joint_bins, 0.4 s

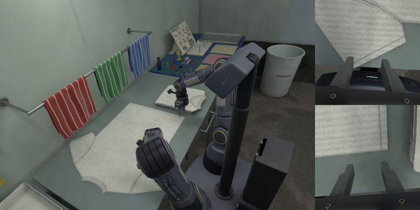R joints 9 14 -5 107 -22 57 -8, 401 -335 914, 0 0 -100, 11 -99 0, 44. L joints -40 10 -6 129 -19 54 53, 283 96 924, 0 0 -100, 11 -99 0, 44. Torso joints 455. Base. Camera -131 515 1772, 52 -59 -61, -80 -59 -11

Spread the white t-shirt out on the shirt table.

135 147 125 126 128 110 122 102 131 137 123 159 115 87 143 103 128 128 128 128
